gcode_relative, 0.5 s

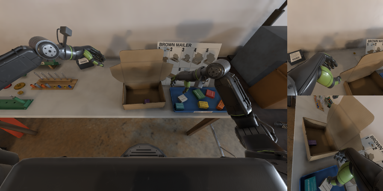R 464 -205 847, 0 1 -100, 69 73 1, 62, tips 15 8 124, 21 86 126, 4 85 125, -13 86 122, -28 88 109. L 548 227 969, 5 -64 -77, -100 -8 0, 33, tips 15 -23 124, 21 -70 126, 4 -70 125, -12 -70 122, -28 -72 109. Base. Head 0 55. Camera 94 1 1299, 57 0 -82, 0 -100 0

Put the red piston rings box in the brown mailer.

T1 G91 G1 X13.8 Y-74.6 Z-7.0 A-0.2 B0.1 C-19.6 S62.6
